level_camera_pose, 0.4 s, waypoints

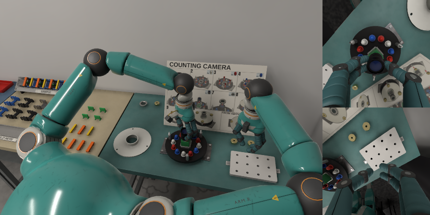R 239 653 530, 0 100 0, 71 0 -71, 13, tips 0 -15 146, 12 15 146, -12 15 147. L 32 684 638, 0 100 1, -52 -1 86, 32, tips 0 25 146, 12 -24 147, -12 -24 147. Base. Camera 789, -6 65 76, 100 9 0
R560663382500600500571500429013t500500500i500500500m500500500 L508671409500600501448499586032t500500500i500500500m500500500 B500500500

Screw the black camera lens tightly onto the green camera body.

R560663383500600500571500429014 L508671410500600501515499599015t500490497i500509497m500507498
